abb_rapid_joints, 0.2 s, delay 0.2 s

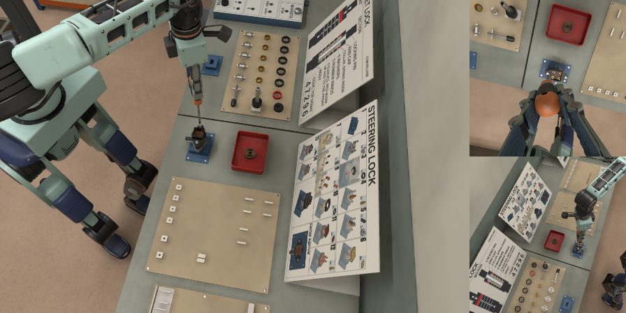R joints 30 56 95 114 -57 81 -146, 376 226 1058, 0 0 -100, 75 -66 0, 31. Torso joints 398. Base. Camera 762 -244 1768, -24 42 -87, 87 50 0
MoveAbsJ [29.6,56.0,94.8,113.8,-56.7,80.6,-146.1], vmax, fine, tool0;
g_MoveTo 30.8;
Set_torso [397.6];
Set_base [0.0,0.0,0.0];

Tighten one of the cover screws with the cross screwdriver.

MoveAbsJ [29.4,56.5,93.7,114.5,-57.6,79.6,-145.7], vmax, fine, tool0;
g_MoveTo 21.5;
Set_base [0.0,-0.2,0.0];
